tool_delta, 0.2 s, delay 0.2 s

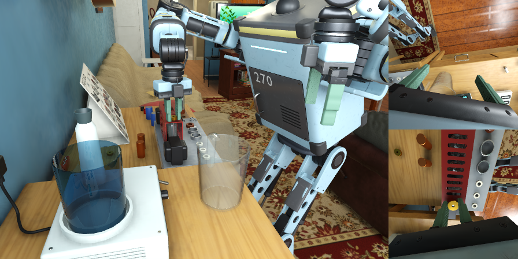R -65 311 809, 0 100 0, 88 0 48, 22. L 240 164 485, -1 100 0, -15 0 -99, 110. Base. Camera 496, 0 40 92, 100 -1 0

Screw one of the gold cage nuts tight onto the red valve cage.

R500500501500500500515 L500500500
